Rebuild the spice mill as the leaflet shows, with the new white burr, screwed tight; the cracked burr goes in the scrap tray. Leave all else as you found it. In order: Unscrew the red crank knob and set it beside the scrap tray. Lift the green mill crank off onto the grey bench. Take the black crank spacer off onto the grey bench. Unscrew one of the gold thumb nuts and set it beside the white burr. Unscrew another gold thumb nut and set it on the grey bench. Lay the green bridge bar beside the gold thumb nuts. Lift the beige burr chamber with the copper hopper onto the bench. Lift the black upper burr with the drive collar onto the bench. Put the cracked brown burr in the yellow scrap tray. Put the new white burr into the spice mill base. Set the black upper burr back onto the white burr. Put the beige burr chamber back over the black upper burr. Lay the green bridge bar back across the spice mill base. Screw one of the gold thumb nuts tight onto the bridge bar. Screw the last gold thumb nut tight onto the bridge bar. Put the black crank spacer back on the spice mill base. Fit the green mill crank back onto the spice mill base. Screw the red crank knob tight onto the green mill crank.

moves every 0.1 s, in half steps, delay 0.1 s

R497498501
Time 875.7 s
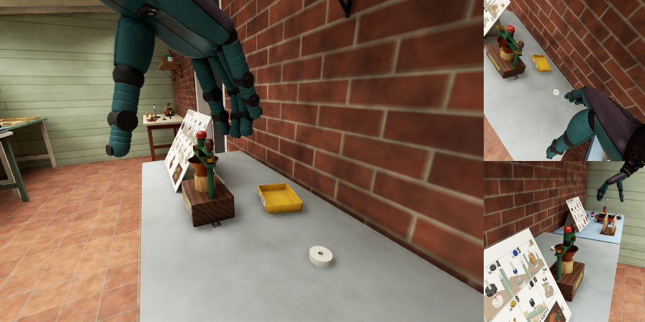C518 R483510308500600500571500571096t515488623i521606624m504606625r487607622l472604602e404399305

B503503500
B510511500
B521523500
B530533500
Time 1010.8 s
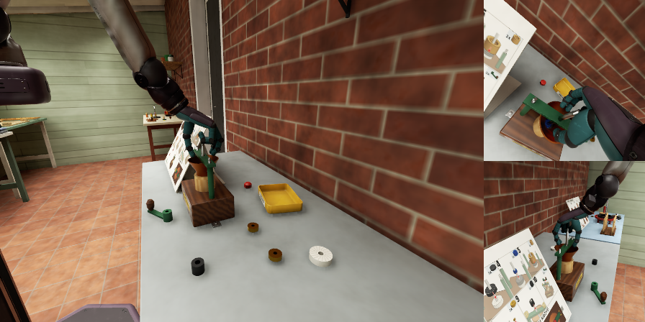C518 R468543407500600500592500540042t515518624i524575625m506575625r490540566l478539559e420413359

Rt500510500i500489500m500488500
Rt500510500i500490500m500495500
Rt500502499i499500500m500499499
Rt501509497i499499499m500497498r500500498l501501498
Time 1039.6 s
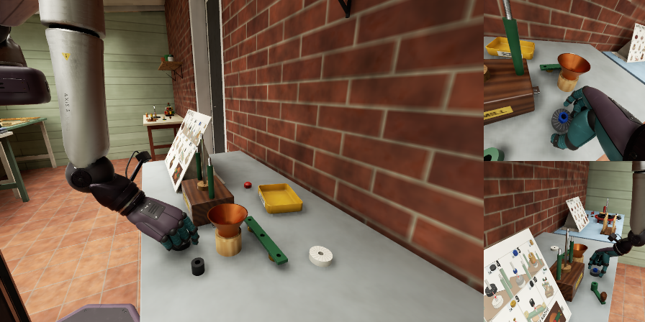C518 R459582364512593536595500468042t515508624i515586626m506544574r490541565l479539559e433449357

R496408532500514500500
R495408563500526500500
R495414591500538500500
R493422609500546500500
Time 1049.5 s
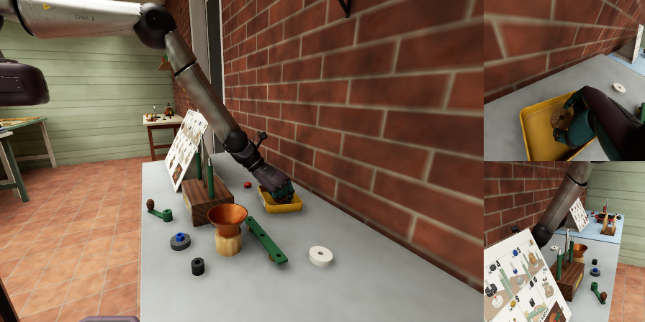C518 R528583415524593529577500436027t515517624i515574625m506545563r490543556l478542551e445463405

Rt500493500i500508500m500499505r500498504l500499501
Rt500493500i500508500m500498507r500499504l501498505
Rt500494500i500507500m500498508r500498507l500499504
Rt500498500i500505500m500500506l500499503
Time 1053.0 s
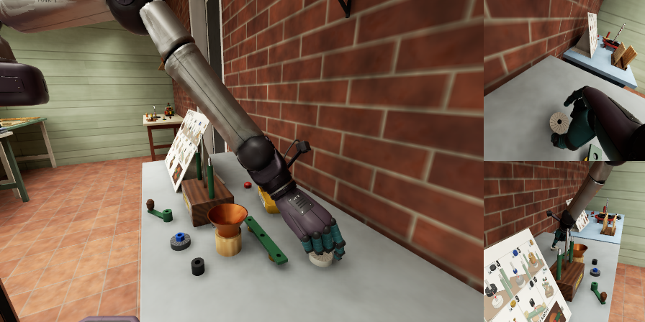C518 R538578351532593519551500414041t515509624i515585625m506544574r490541566l479539560e450462371

R497530501t500506500i500493500
R498522499t500512500i500487500
R496512499t500512500
R498504499t500510500i500488500
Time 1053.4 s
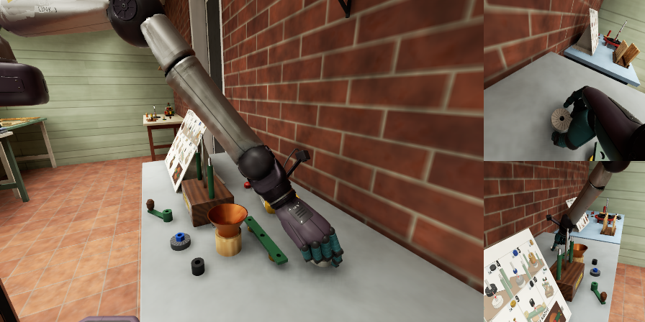C518 R538583351531593519551500414033t515514624i515579625m506544574r490541566l479539560e450468371

Rt500499500i500498500
Rt500506499i501492499m500500498r500500498l500501498
Rt501513498i502486497m500500497r500500497l500500497
Rt501516497i502484496m500500497l501500497
Rt501518497i502482496m500500497r500500497l501500497
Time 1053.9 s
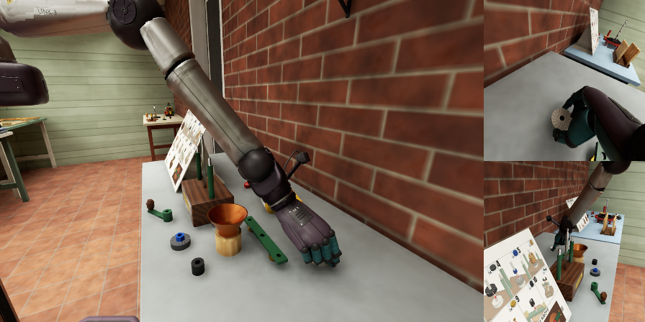C518 R539584351532593519551500414027t515518624i515574625m506544573r490541565l479539558e450469371

R496492501m500500497r500500497
R497480501m500500497l500500498
R498466499m500500497r500500497l500500498
R500452500
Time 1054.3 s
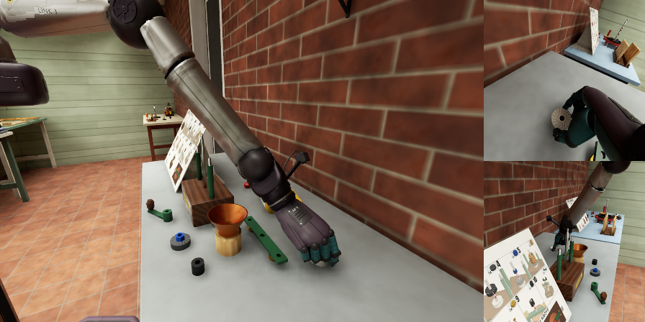C518 R538584351531593519551500414026t515518624i515573625m506544569r490541561l479539555e450468371

R496458499m500500497r500500497l500501498
R496470499
Rm500500497r500501498l500501498e501490509
hold
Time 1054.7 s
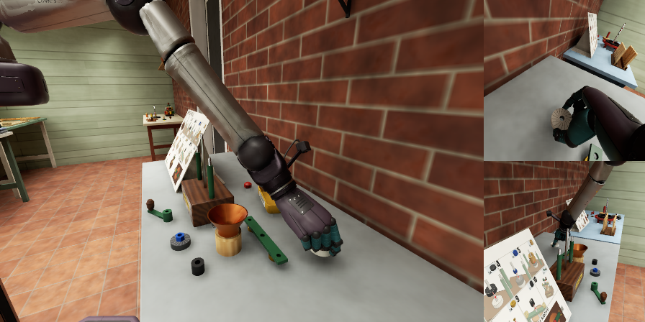C518 R538577351532593519551500414026t515518624i515573625m506544566r490540558l479540553e450462371

R497498501
Rm500501499r499501499l500501499
hold
B500501500
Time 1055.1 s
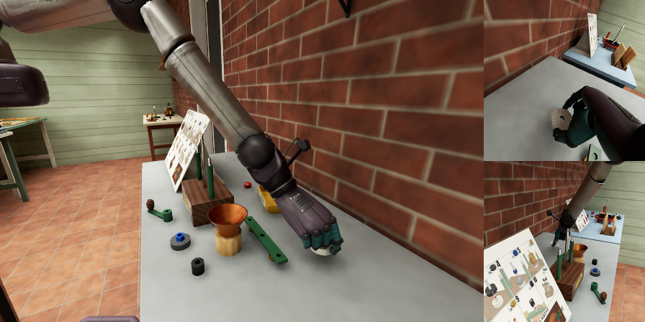C518 R539577351532593519551500414026t515518624i515573625m506544563r490542557l478541551e450461372

Rr500501499 B501510500
B502525500
B503538500
B503542500
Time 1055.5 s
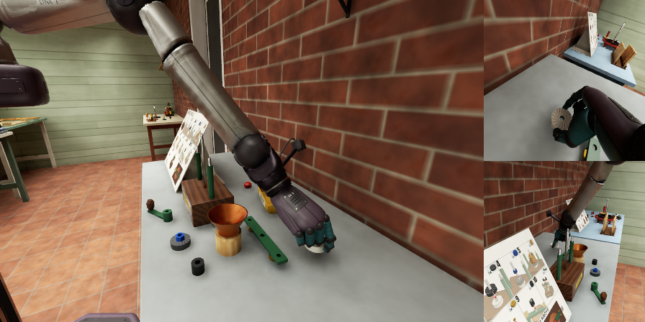C518 R535577355531593519551501414026t515518624i515573625m506545563r490543556l478541551e448461376

B502535500
B501519500
hold
hold
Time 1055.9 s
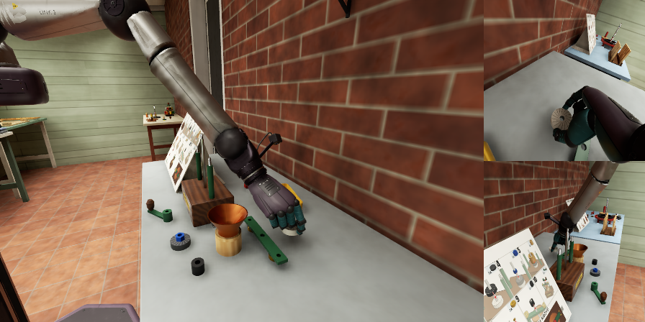C518 R525576366532593519551500414026t515518624i515573625m506545563r490543556l478541551e438461387

hold
hold
hold
hold
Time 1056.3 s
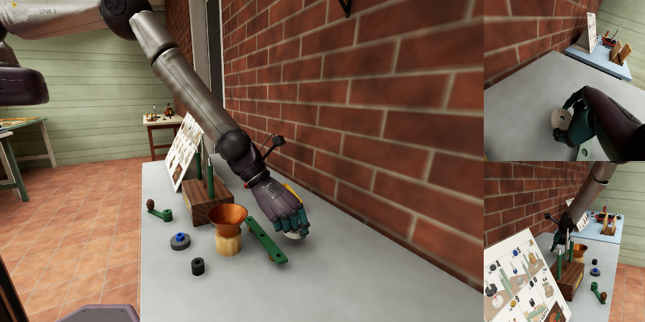C518 R527577364532593519551500414026t515518624i515573625m506545563r490543556l478541551e439461386

hold
hold
R479476514500498500500
R458452529500496500500
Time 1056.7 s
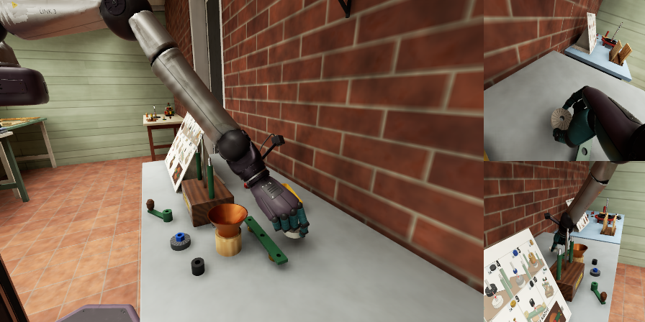C518 R527577365532593519551500414026t515518624i515573625m506545563r490543556l478541551e439461386

R438426544500494500500
R424412550500494500500
R416406553500494500500
R414404555500492500500
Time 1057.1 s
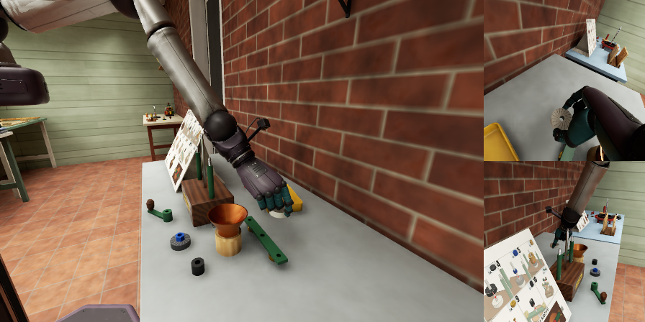C518 R517565372531593520554500416026t515518624i515573625m506545563r490543556l478541551e437448397

R413404557500492500500
R414402559502490501500
R414402561502490501500
R414402559500490500500
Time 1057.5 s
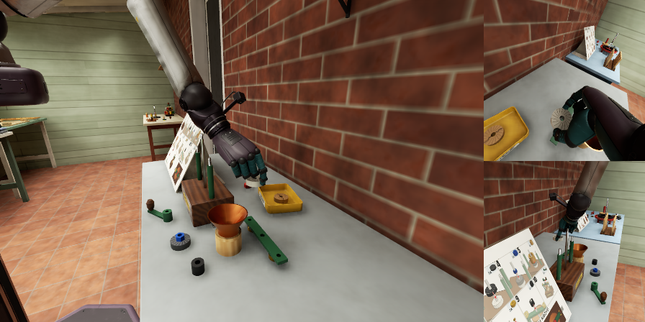C518 R503550381530593521558500418026t515518624i515573625m506545563r490543556l478541551e431427397

R414402559500492500500e435396513
R414402559500492500500
R413406563502492501500
R409414562500492500500
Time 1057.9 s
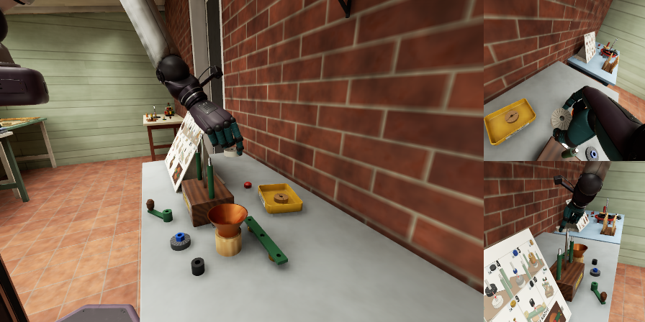C518 R489534391530593523561500421026t515518624i515573625m506545563r490543556l478541551e421409399

R403426568500492500500
R403442568500492500500
R417470558500492500500
R437496541
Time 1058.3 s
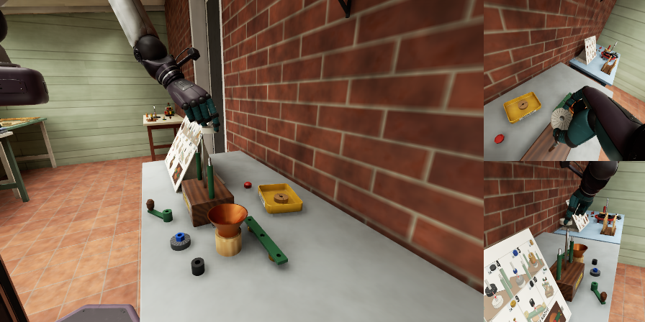C518 R474522402529593524565500424026t515518624i515573625m506545563r490543556l478541551e408395404

R464508522
hold
hold
R496498499
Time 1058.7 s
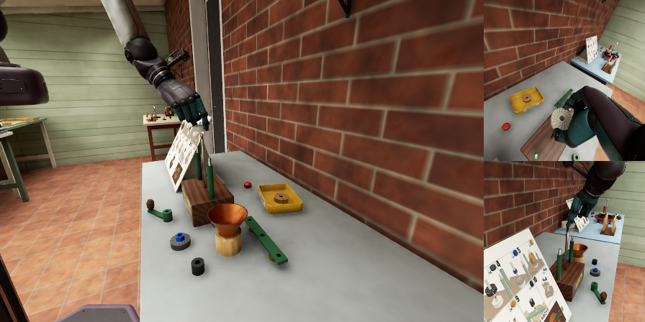C518 R468523407528593524566500425026t515518624i515573625m506545563r490543556l478541551e405393406

hold
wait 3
R499500497
R499500496
hold
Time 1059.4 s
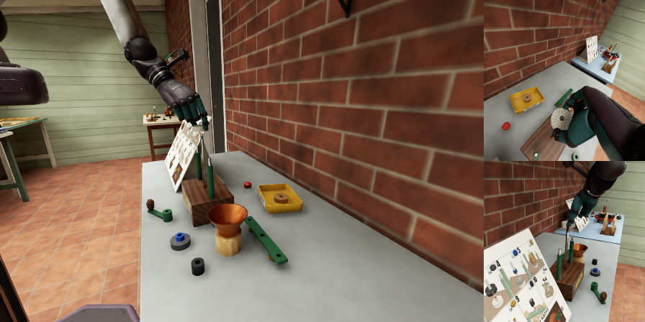C518 R468523407528593525566500425026t515518624i515573625m506545563r490543556l478541551e405393405

hold
hold
R500508500
R500518500
R501530498
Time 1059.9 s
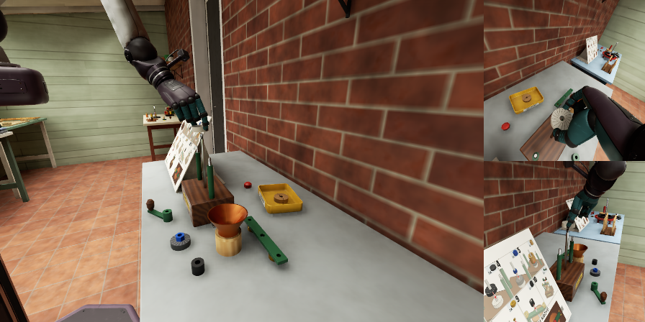C518 R468523406528593525566500425026t515518624i515573625m506545563r490543556l478541551e405393405

R499536497
R499544497
R496554499
R498568499t502518497
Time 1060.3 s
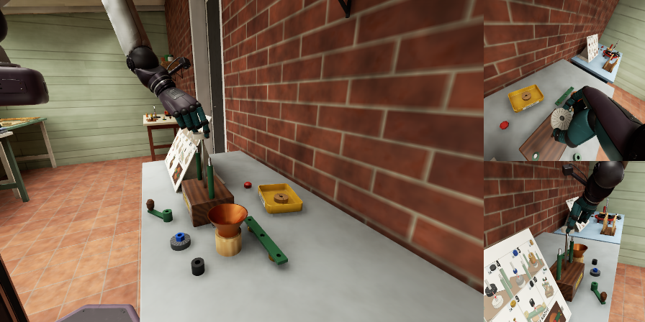C518 R468529406528593524566500425026t515518624i515573625m506545563r490543556l478541551e410398405

R498582499
R499588497
R499590497
R496590499e556586494
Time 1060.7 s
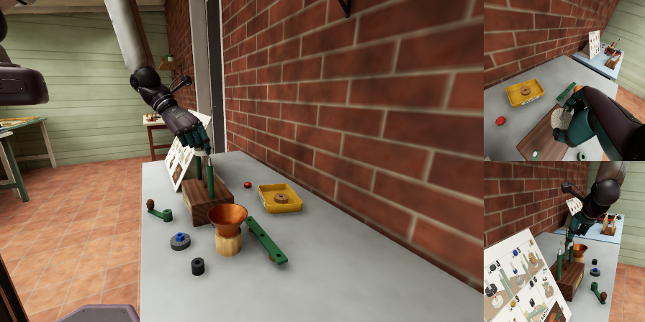C518 R468541406528593524566500425026t516518624i515573625m506545563r490543556l478541551e420409406

R496590499
R496588499
R498580499
R498564499
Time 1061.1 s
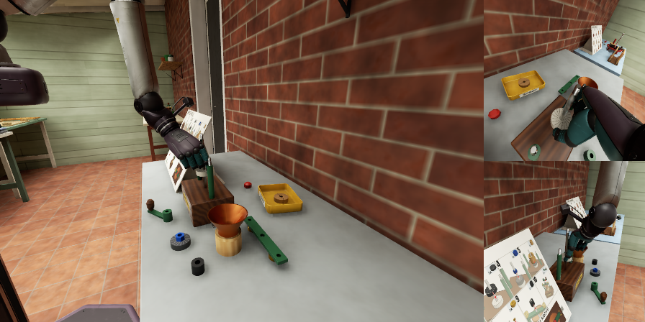C518 R468557406528593524566500425026t516518624i515573625m506545563r490543556l478541551e429423405

R498546499
R498526499
R498512499
hold
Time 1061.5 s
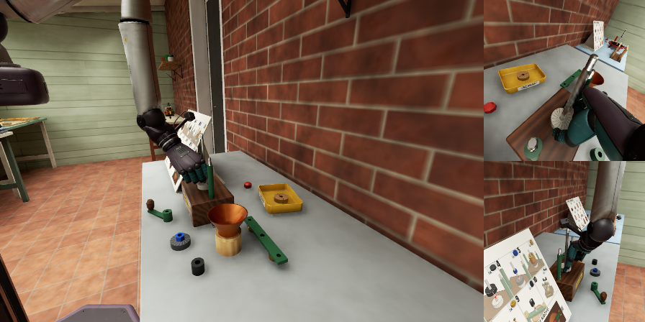C518 R468566406528593525566500425026t516518624i515573625m506545563r490543556l478541551e432432406

hold
Rt500514498i501487498
R498498499t500505499i500496499
Rt500499500i500501500
Rt500497500i500503500
Rt500495500i500504500
Rt499490500i500511500m500499505r500500503l500500503
Rt499492500i500509500m500498507r500499504l500499503
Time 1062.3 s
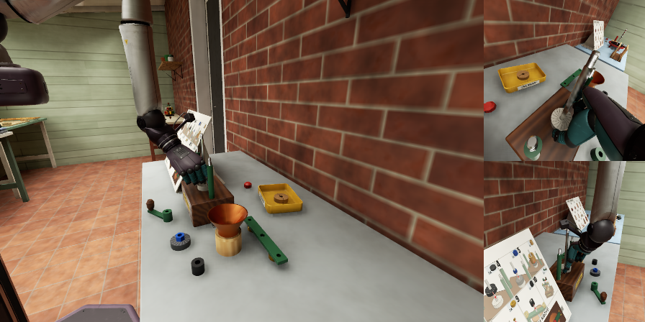C518 R468566406528593525566500425031t516515624i515577625m506545563r490543556l478541551e432433406

Rt499495500m500498508r500498507l501498506
R498496499m500500506l500499503
R495476496m500501504r500501503l501498503
R488452490t500501500r500500502l501499503
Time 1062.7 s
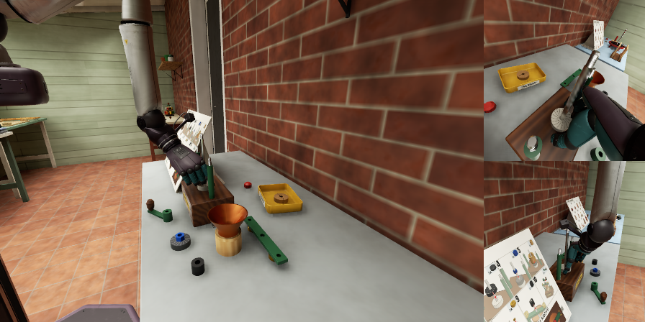C518 R468566406528593525566500425042t515508624i515585625m506543572r490541563l479540556e432433406

R474432477r500500502
R458426460m500500501r500499503l500500502
R451436436500512500500r500499501
R453452416500526500500r500499501
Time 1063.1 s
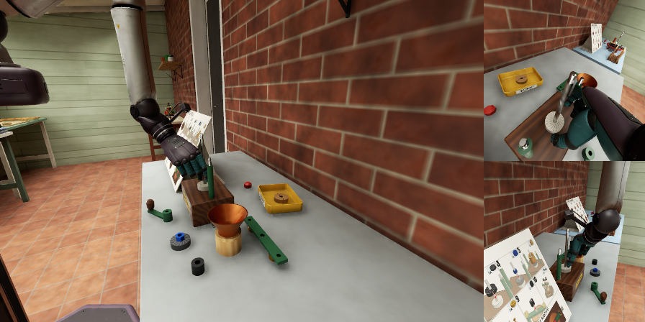C518 R465557403528593525566500425041t515508624i515586625m506544574r490541565l479539559e429423404

R467486398500546500500
R481520387500560500500
R490552384500570500500
R495572389500574500500e536570473
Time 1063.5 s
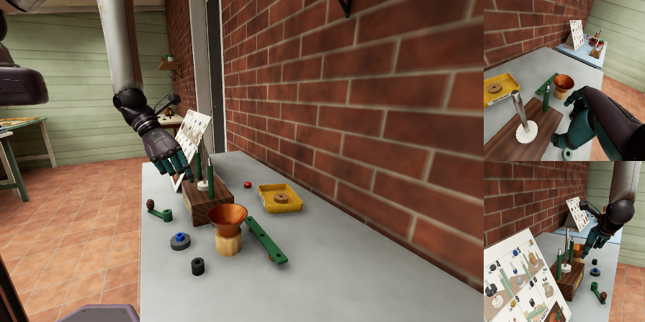C518 R459553388533593518549500413041t515508624i515586625m506543574r490540566l479539559e428419398

R497584396500574500500
R496590406500570500500
R496588432499552502500
R496580459499534502500
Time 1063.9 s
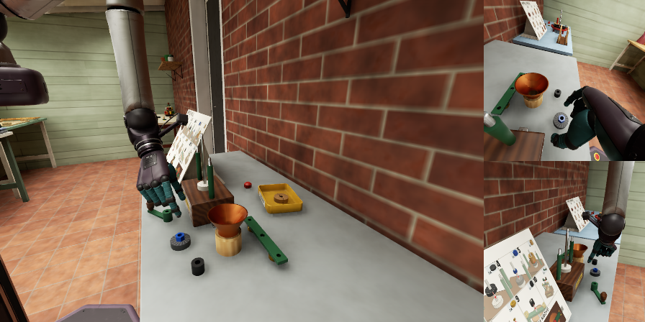C518 R459566369538593503509500400041t515508624i515586625m506544574r490540566l479539559e434432394

R497554482
R498528493500506500500
hold
hold
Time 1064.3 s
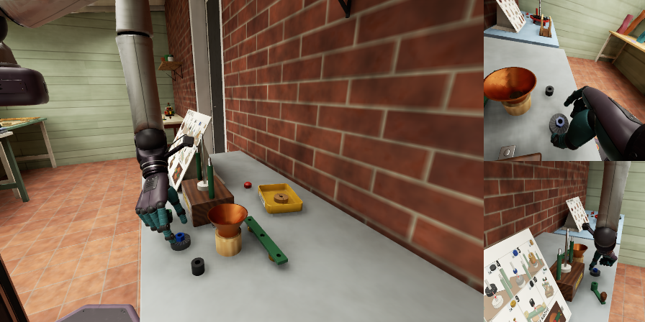C518 R459577364537593498494500400041t515508624i515586625m506544574r490540566l479539559e437443392

hold
R497514503
R497528503
R496536505
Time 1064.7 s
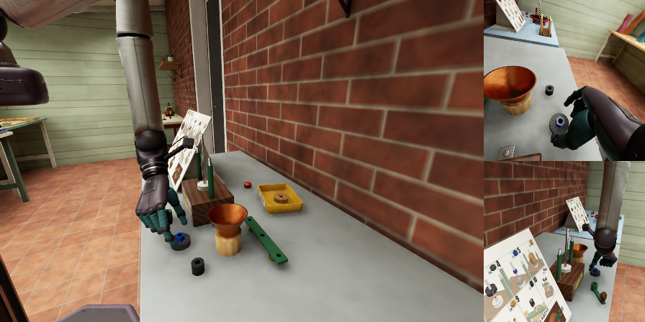C518 R459578364537593498494500400041t515508624i515586625m506544574r490540566l479539559e437443392

R497534501t500505500i500494500
R497524501t500511500i500488500
R498514499t500511500i501488500
Rt500510500i501488500
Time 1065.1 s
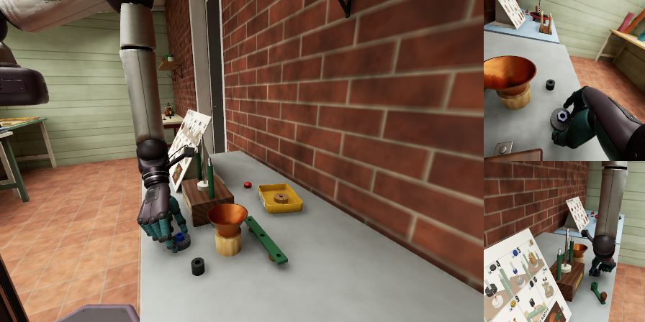C518 R459584364537593498494500400031t515515625i515578625m506544574r490540566l479539559e438449392

Rt500501500i500499500
Rt500504499i500494499m500500499r500500499
Rt501511498i501488498m500500497r500500497l501501498
Rt501516497i502482496
Rm500500497r500500497l501501497
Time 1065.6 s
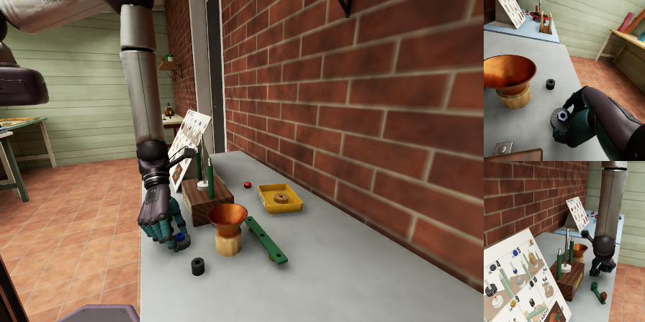C518 R459584364537593498494500400027t515517624i515575625m506544573r490540565l479539559e438450392

R498494499t501518497i502481496m500500497r500500497
R498482499m500500497r500500497l500500498
R498466499m500500497r500500497l500500498
R498456499i502483496m500500497r500500497l500500498
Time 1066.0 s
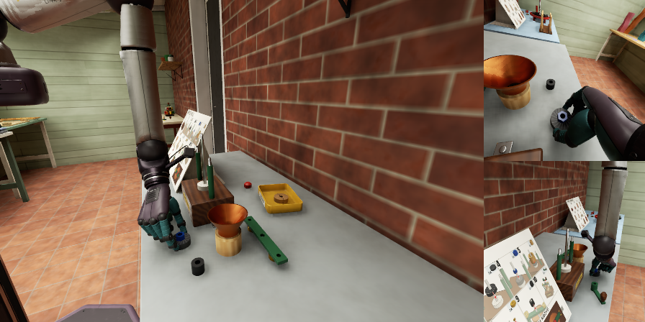C518 R459583365537593498494500400026t515518624i515573625m507544569r490540561l479540556e438449392

R498458499
R498472499m500500497r500501497l500501498
hold
hold
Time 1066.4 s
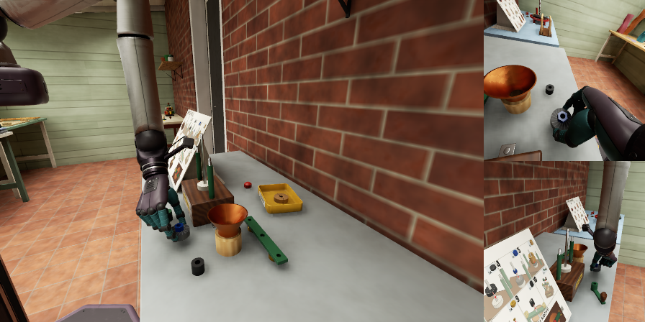C518 R459577365537593498494500400026t515517625i514573625m507544566r490540559l479540553e437443392

Rm500501498r499501499l500501498
hold
R497494501
R500474513500492500500r500502499
R502448526500482500500
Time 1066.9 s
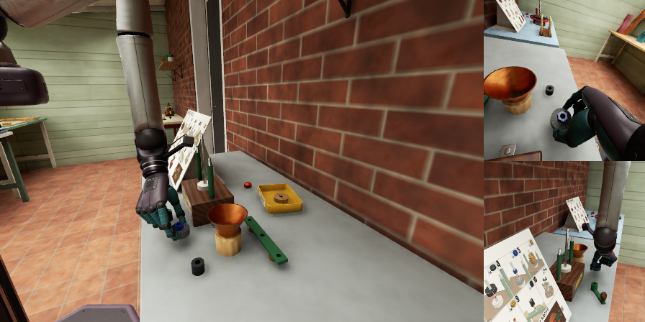C518 R459576365537593498494500400027t515517625i514573625m507545563r490541557l478542551e437442392

R506418542500472500500
R507398550500466500500
R509386557501464498500
R511384560501462498500e448388511
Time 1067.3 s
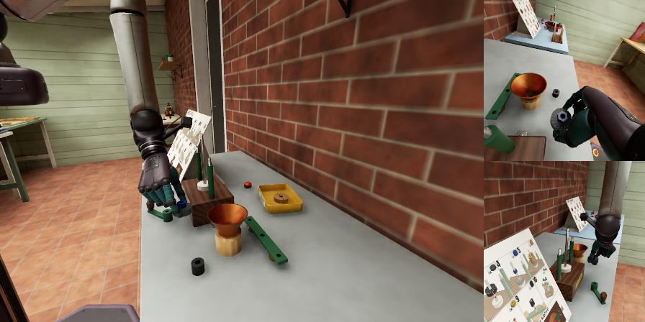C518 R460563372537593504510500400027t515518625i514573625m507545563r490543556l478542551e433431395

R513384560500462500500
R515386559500462500500
R515386559500462500500
R513386560500462500500
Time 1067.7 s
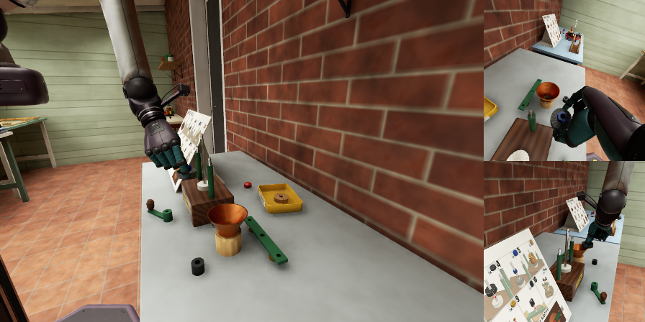C518 R463544382535593511531500405027t515518625i514573625m507545563r490543556l478542551e424413398

R510384562500462500500
R512388562501462498500
R516408576501460498500
R519436586500462500500
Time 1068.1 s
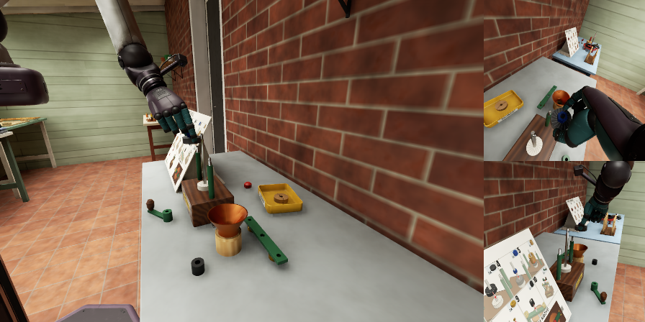C518 R465525393532593519551500414027t515518625i514573625m507545563r490543556l478542551e410396399

R519476579500468500500
R515506559500478500500
R507516531
R502510513
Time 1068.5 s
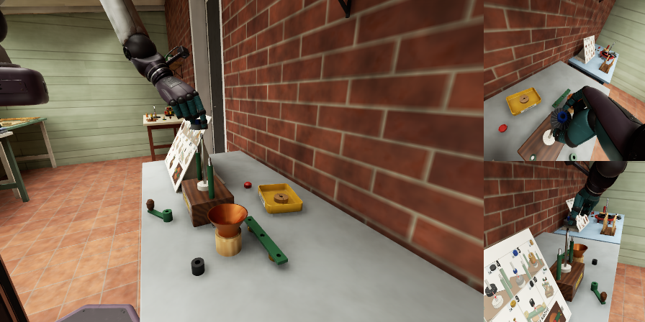C518 R468522405528593524565499424027t515518625i514573625m507545563r490543556l478542551e404392402

R499502504
hold
hold
hold
R499508497
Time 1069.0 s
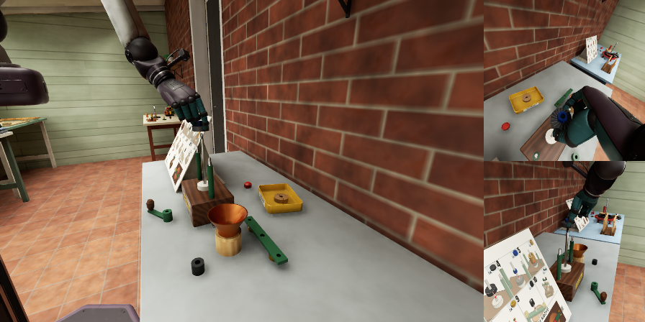C518 R468522407528593524566500425027t515518625i514573625m507545563r490543556l478542551e406393403

R499520496
R499532496
R499540497
R499552497
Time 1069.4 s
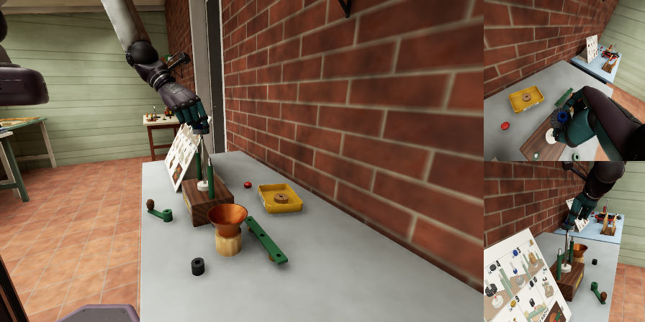C518 R468525406528593524566500425027t515518625i514573625m507545563r490543556l478542551e408395403

R497564497e555554492
R497580497
R498592499
R498598499
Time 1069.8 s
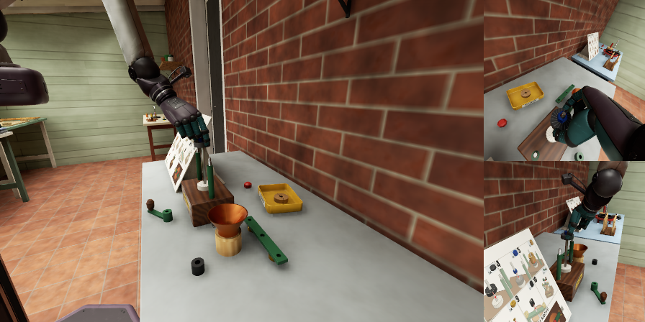C518 R468535406528593524566500425027t515518625i514573625m507545563r490543556l478542551e416403402

R497600503
R496596501
R496590499
R496572499
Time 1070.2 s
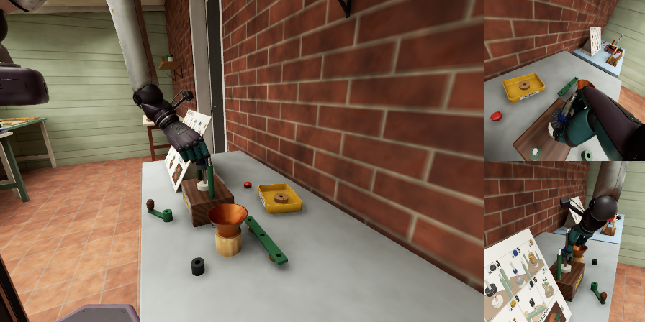C518 R468552406528593524566500425026t515518625i514573625m507545563r490543556l478542551e427419403

R498552499
R498530499t500518496
hold
hold
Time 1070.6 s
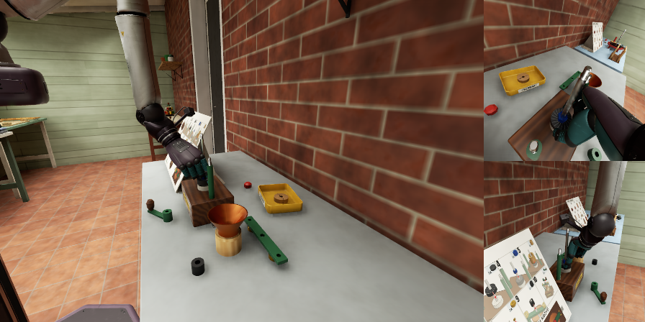C518 R468563406528593524566500425026t515518625i514573625m507545563r490543556l478542551e432429403

hold
R498498499t500513498i502487498
Rt500504500i501495500
Rt500499500i500501500
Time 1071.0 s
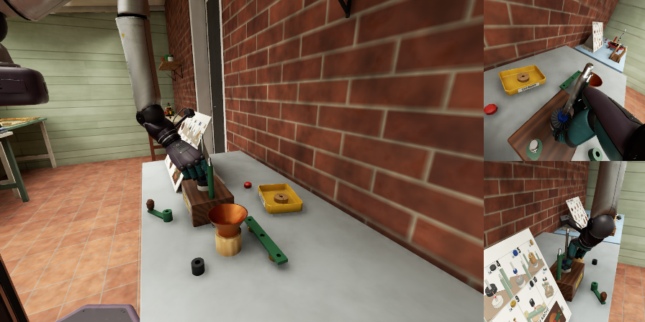C518 R468563406528593524566500425027t515518624i515574625m507545563r490543556l478542551e432430403

Rt500497500i500503500
R498498499t500495500i500505500
Rt500490500i500511500m500499505r500498504l500499504
Rt500493500i500509500m500498507r500499504l500499503
Ri500505500m500498508r500498507l501498506
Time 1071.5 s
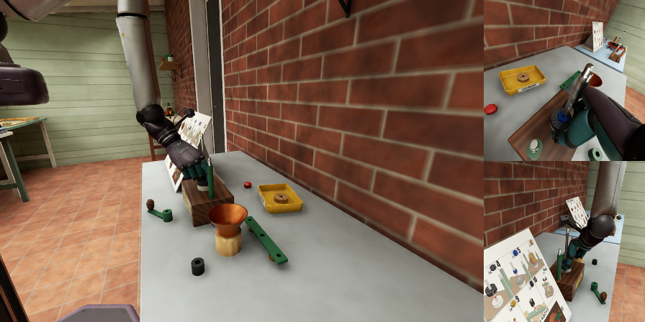C518 R468563406528593524566500425035t515512625i515580626m507544564r490542557l478541551e432429403

R497496497m500500506l500499503
R492476493m500501504r500500504
R484450484r500500502l500500502
R470428474r500500502
